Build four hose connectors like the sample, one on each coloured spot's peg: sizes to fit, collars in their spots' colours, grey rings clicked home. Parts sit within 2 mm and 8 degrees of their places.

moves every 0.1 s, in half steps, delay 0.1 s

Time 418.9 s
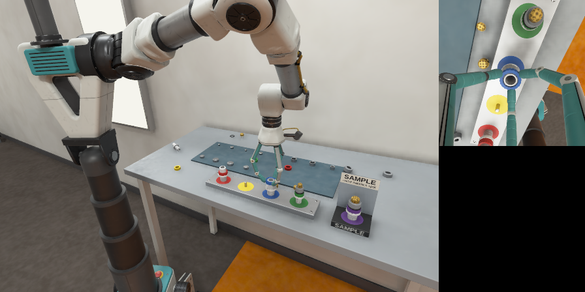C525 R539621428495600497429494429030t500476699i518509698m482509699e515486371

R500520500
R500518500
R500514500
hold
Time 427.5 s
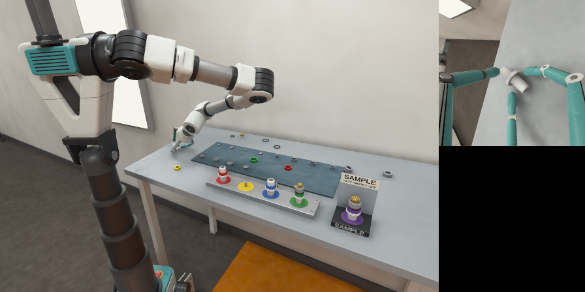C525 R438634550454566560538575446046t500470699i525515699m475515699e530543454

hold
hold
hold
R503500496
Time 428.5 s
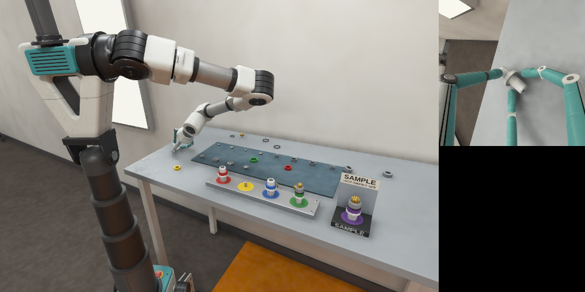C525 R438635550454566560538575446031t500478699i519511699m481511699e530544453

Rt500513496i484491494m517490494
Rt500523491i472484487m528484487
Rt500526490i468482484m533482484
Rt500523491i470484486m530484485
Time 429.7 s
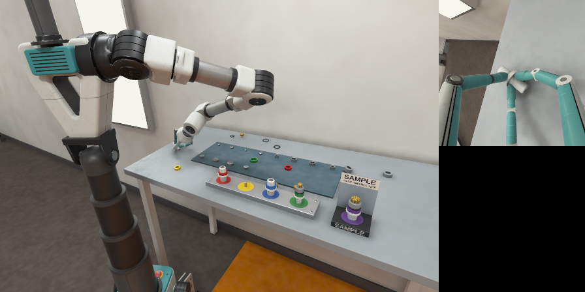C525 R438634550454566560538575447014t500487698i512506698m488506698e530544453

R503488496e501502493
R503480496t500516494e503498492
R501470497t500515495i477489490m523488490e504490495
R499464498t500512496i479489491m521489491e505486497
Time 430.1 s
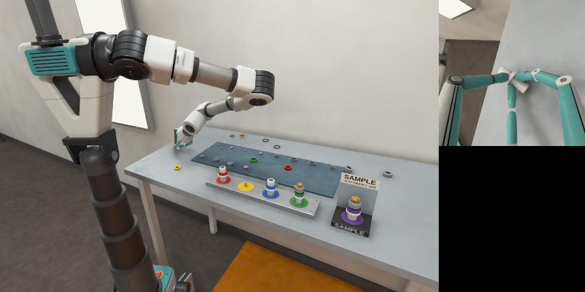C525 R438633550455566560538575446012t500489697i511507698m489506698e530544452

R498460496t500511497i480490492m520490492e506484499
R498458496t500510497i481491492m519491492e507482496
R499464494t500509497i482491493m519492492
R499470494t500508497i483492493m518493493
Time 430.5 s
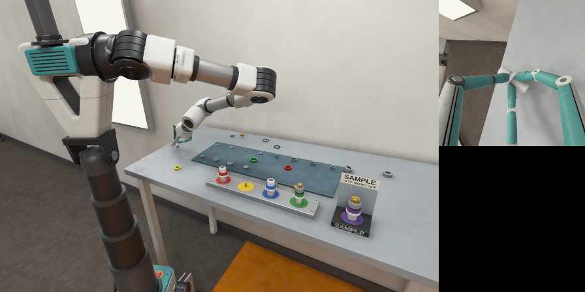C525 R437627550455566560538575446012t500489697i511507698m489506698e531541451

R499480494t500507498i484493494m517494494
R499486494t500506498i485494494m516494494
hold
Rt500505498m515495494
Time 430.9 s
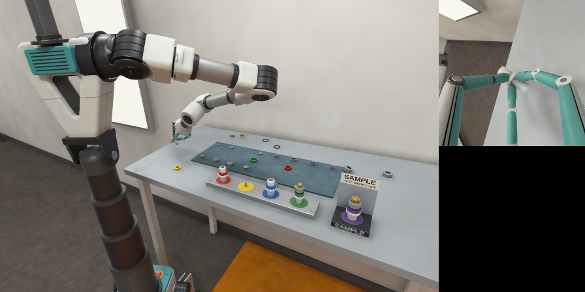C525 R437623550455566560538575446012t500489697i511507698m489507698e532540450

Ri486494495
Rt500505499i486495495
Ri484494494m517495494
Rt500506498i483494493m517494493
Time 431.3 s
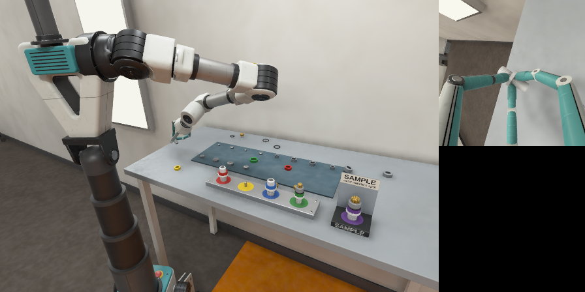C525 R437622549454566560538575446012t500489697i512507698m489507698e532540450

Ri485495494m516496494
R502502499t500505499i486496495m515496495
R502504499
R501510497
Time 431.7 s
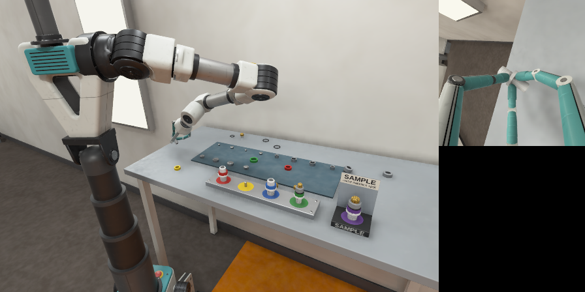C525 R437622549454566560538575446012t500489697i512507698m489507698e532540450

R503518496t500503499m514496495
R503526496t500501499i488497496m512497496
R503530496t500500499i489498497m511498497
R501534497i490498497m510498497
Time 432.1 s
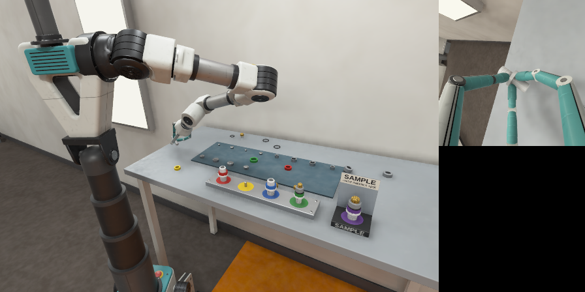C525 R437625549455566560538575446012t500489698i512507698m489507698e531541450

R502534499t500502500i486496495m514497495
R502530499t500505499i483495494m516495494
R501524497t500506498i482494493m518495493
R499518498t500507497i487492494m513492494
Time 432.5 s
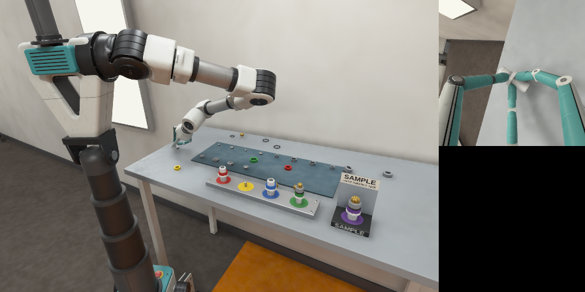C525 R437630549454566560538575446013t500489698i512507698m489507698e530544450

R499512498t500506498i488493495m512492495
Rm511493495
Rt500505499i491495497m509495497
Rt500502499i497499499m503499499
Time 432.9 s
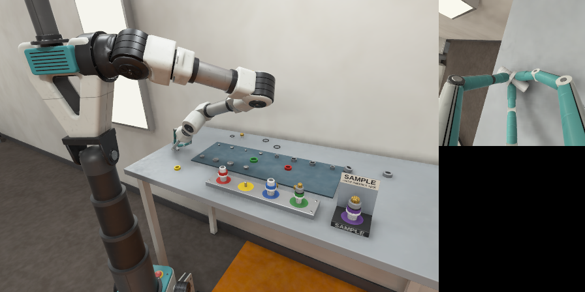C525 R437633549454566560538576446012t500489697i512506698m489506698e530545451

Rt500500499i501501500m500501500
Rt500499500m499501500
Rt500498500i502501500m498502500
Rt500498500i502502500m498502500
Rt500498500i503502500m498502500
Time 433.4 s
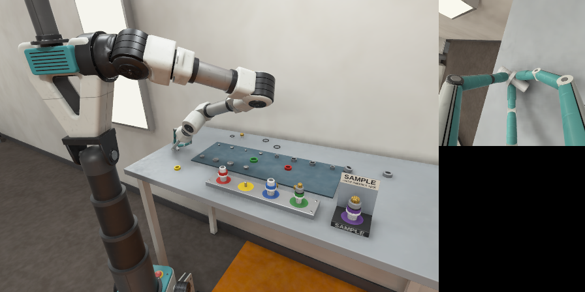C525 R437633549454566560538575446016t500487698i513507698m487507698e530545451

Ri502501500
Rt500498500m498501500
hold
Rt500498501i501501501
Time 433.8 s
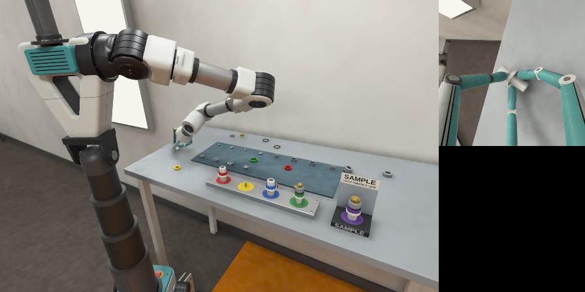C525 R437633549454566560538575446021t500485697i516508698m485509698e530545451

Rt500497502m498501501
Ri501501501
Rt500498501
Rt500498500i501501500
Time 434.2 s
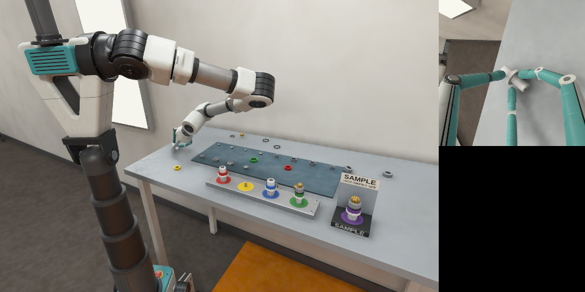C525 R437633549454566560538575446027t500480699i517510699m483510699e530545451

Rm499500500
R500502500
R498506501
R497510504
R497512504
R499512503
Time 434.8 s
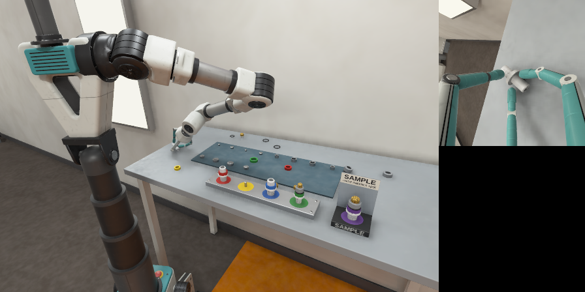C525 R437633550454566560538575446029t500479699i518510699m482510699e529546451

R499512503
R500510500
hold
hold
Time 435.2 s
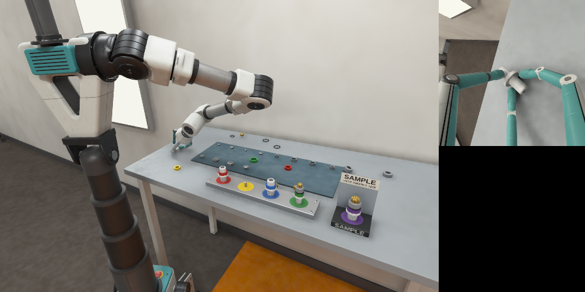C525 R436635551454566560538575446029t500479699i518510699m482510699e528547452

hold
Rt500502500i498499500m502499500
Rt500504500i496498500m504498500
Rt500505500m504498500
Rt500499500i496498500m504498500
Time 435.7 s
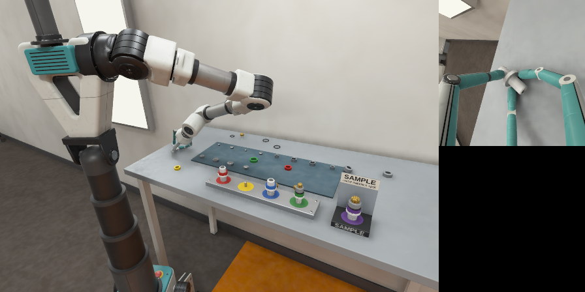C525 R436636551454566560538576447026t500480699i516509699m484509699e528548452

Rt500504499i496498499m504498499
Rt500508497i492496497m508496497
Rt500510497i490495496m510495496
Rt500509498i489494496m511494496
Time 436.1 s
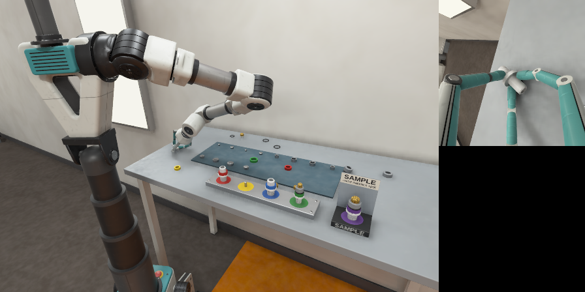C525 R436636551454566560538576447019t500482699i513508699m487507699e528548452

Rt500509497i487493495m513493495
Rt500510497i486492495m514492495
Rt500511497i484492494m515492494
Rt500512496i483491493m517491493
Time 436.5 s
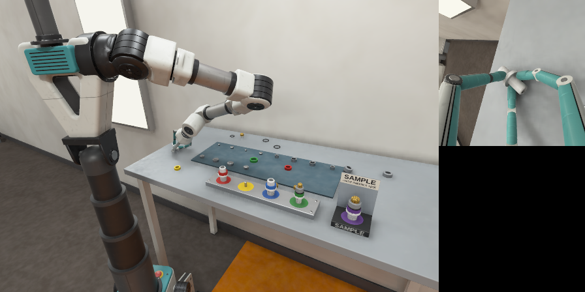C525 R436636551454566560538576447018t500483699i513508699m487507699e528548452

Rt500513496i482490493m518490493
Rt500514496i480490492m520490492
Rt500515495i479489491m521489491
R502500499t500516495i477488490m523488490
R502496499t500517494i476487489m524488489
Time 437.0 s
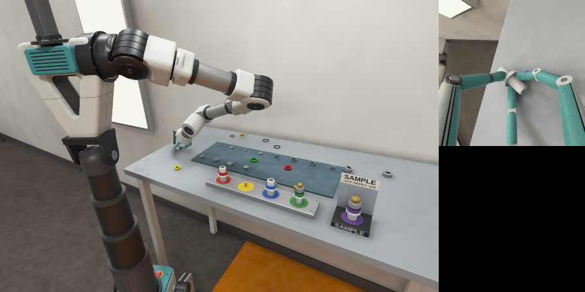C525 R436636551454566560538576447018t500484698i513508699m487507699e528548452

R501492497t500518494i474487489m526487489
R501484497t500519494i474486488m527486488
R501476497t500519494i472485487m528485487
R500466496t500519493i471484486m529484486
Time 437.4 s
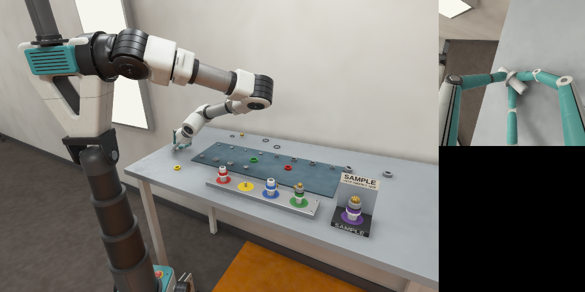C525 R436635551455566560538575446017t500485698i512508699m488508699e529547452

R500458496t500520493i470483486e510474506
R499454494t500521492i470483485m530484485e510472506
R499454494e509474504
R497460495t500520493i471484486m530484486e507480501
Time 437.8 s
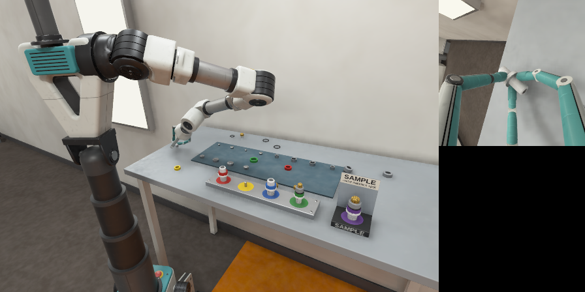C525 R436629550455566560538575446016t500486698i512508699m488508699e530544452

R499466494e504484500
R499476494t500519493i470484486m530485486e504490498
R502484495
R501490497
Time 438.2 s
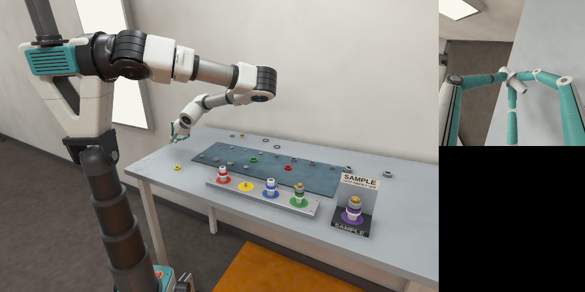C525 R436623550455566560538575446016t500486698i512508699m488508699e531541451

hold
hold
hold
hold
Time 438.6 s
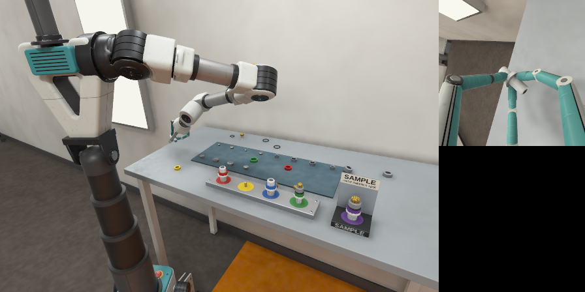C525 R435622550455566560538575446016t500486698i512508699m488508699e531540451

R504494495494502501500
R507488492489506501500t500518494i470485486m531486486
R513476486485508501500
R516468478480510501500
R525458471479510502500
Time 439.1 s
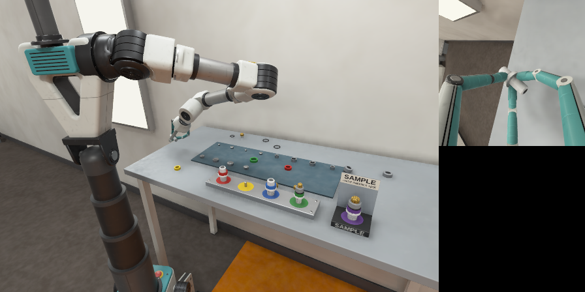C525 R436621549456568558536573442016t500487698i512508699m488508699e532539451

R535456463476512501500
R543458457474514502500t500517494i470486486m530487486
R551466451472514503500
R556476448472514503500
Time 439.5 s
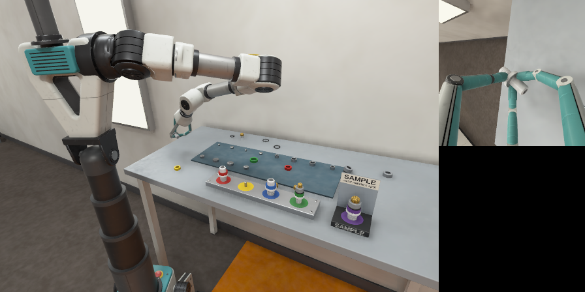C525 R441615543459575552531565431016t500487698i512509699m488508699e535532447

R558482447471514504500
R558488447470516502500
R558490447468516503500
R556492448468518503500t500516495i469487486m531487486
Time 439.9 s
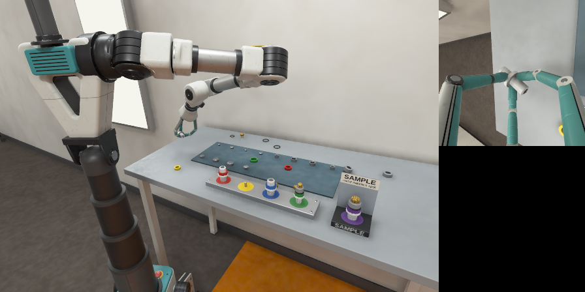C525 R451612533461582543524554419016t500487698i512509699m488509699e537525439

R557492450466518504500
R557494450465518503500
R559496449463518503500
R561496448463520503500t500515495i470488486m530488486
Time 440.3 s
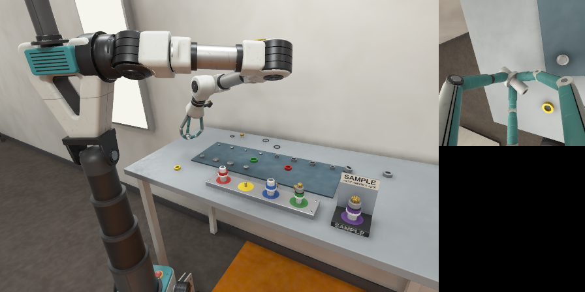C525 R460612524464588531515538409016t500487698i512509699m488509699e538521433

R561494448463520503500t500514496i471488487m530489487
R561492448462520504500
R561494448461520503500t500513496m529489487
R562496449461520503500i472489488m528489488
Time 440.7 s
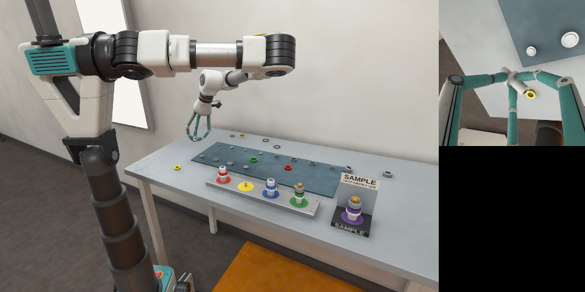C525 R469611514464592516503519402016t500487698i512509699m488509699e538517427

R561496448461520503500t500512496i473490488m527490488
R561496448462520504500t500511497i473490489m527490489
R560498446462520504500t500510497i474490489m526491489
R560498446461520503500
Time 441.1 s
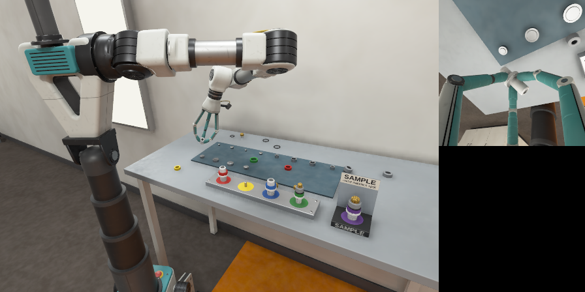C525 R479611504464593500492497400016t500487698i512509699m488509699e538515424

R560498446461520503500
R560500446461520503500t500509497i475491489
R560502446463520503500m525492489
R558504447463520503500i475491490m525492490
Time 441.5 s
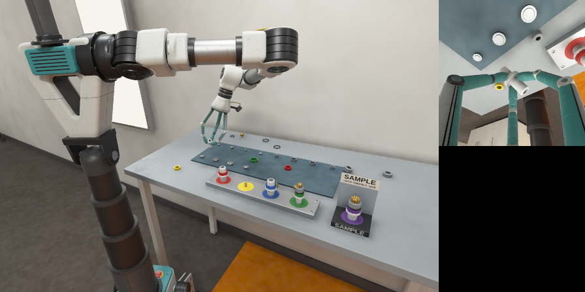C525 R488610493461591485481476405016t500487698i512509699m488509699e538514422

R557504445463518503500
R554506444463518503500i474491489m526491489
R553508442463518503500
R552510441465518503500
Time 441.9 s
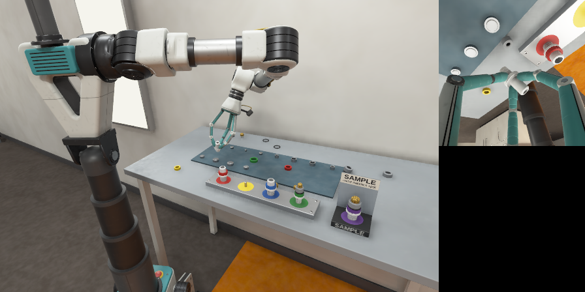C525 R496610483456585471472457414016t500487698i512509699m488509699e538514421

R551510439465518503500
R551510437467516502500
R551512437469516501500
R551512437469514501500
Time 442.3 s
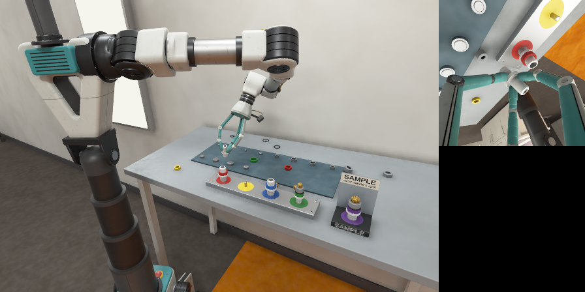C525 R503610474452579462466443426016t500487698i512509699m488509699e538514421

R551510439471514502500
R552510441471514502500
R551510439474514502500
R548512436476512501500
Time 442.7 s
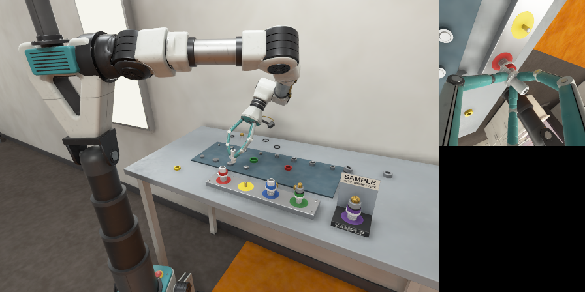C525 R511611462447570452460430441016t500487698i512509699m488509699e538514420

R546514433478512500500
R538522435480510501500
R531530438482510500500
R519536449487506500500t500508498m526492489
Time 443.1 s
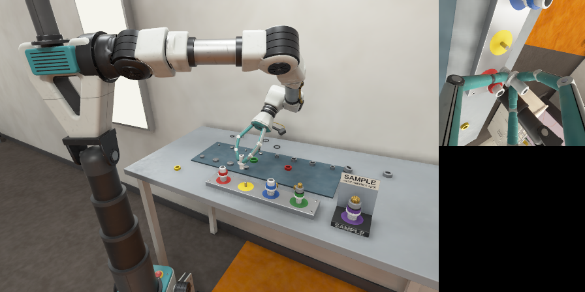C525 R518612451443563448457423454016t500487698i512509699m488509699e538514419

R509536461
R502530474
R500520482
R499512489
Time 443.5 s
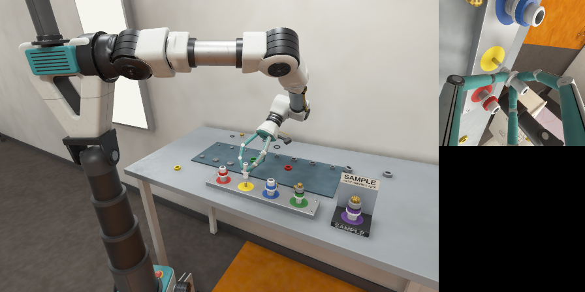C525 R520617444441560446456420460016t500486699i512509699m488509699e538516420

Rt500507498i474492490m525493490
hold
hold
Rt500506498i475493490m524493490
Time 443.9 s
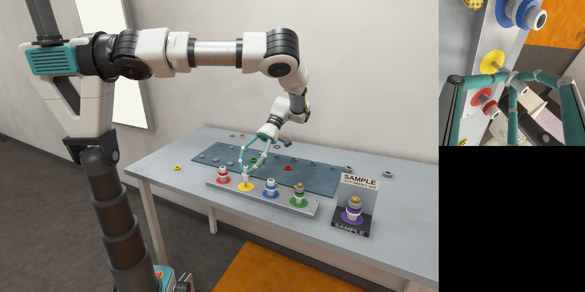C525 R520619443441560445456420460017t500486699i512509699m488509699e538516420

hold
hold
hold
Rt500507498i475492490m525492490
R497500499
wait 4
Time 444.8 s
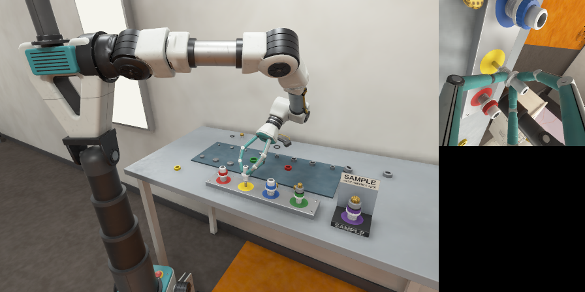C525 R520619443441560445456420459017t500486699i512509699m488509699e538516420

R500502500
R498504501
R498508501
R498510501
R499508498
hold
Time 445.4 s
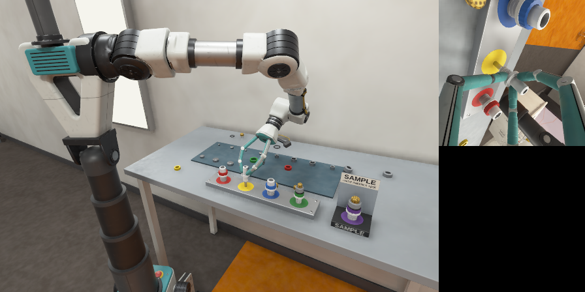C525 R520620443441560445456420459017t500486699i512509699m488509699e538517421

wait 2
R499502498
hold
R501504497
R501506497
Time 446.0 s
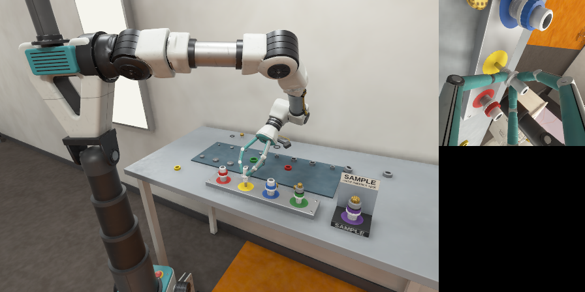C525 R520621443441560445456420459017t500486699i512509699m488509699e538517421

R501508497
R499510498
hold
hold
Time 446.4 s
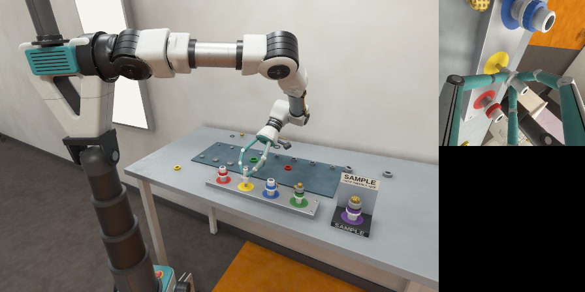C525 R520622443441560445456420459017t500486699i512509699m488509699e538518421

hold
hold
R499504498
R499506498
R499510498
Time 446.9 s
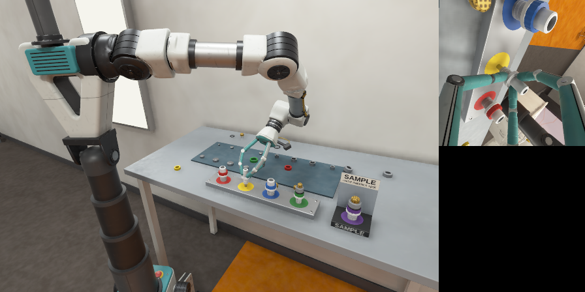C525 R520622443441560445456420459017t500486699i512509699m488509699e538518422

R499512498
R499516498
R501516497
R501514497
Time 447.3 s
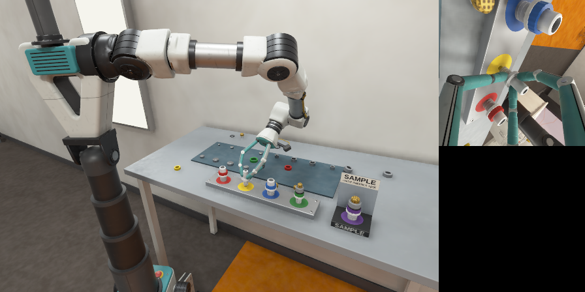C525 R520624443441560445456420460017t500486699i512509699m488509699e538519422

R501510497
hold
hold
hold
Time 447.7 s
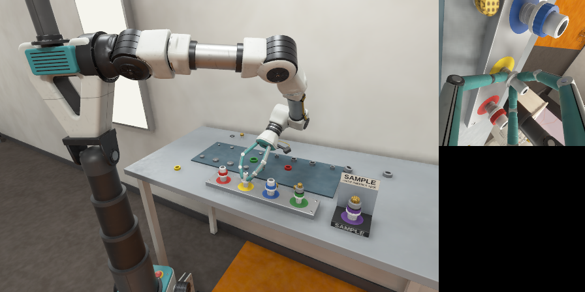C525 R520626443441560445456420460017t500486699i512509699m488509699e538520423

Rt500505499i481494493m519495493
Rt500502500i493498498m506498498
Rt500499500i501500500m499500500
Rt500499500i501501500m499501500
Rt500498500i501501500m499501500
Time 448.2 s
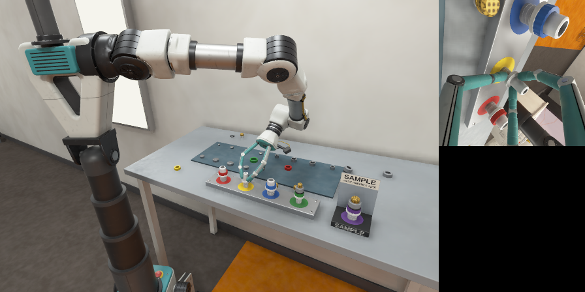C525 R520626443441560445456420459020t500485699i514510699m486510699e538520423

Rt500497500i501501500m499501500
Rt500494500i505502500m496503500
Rt500492500i507503500m493503500
Rt500493500i506502500
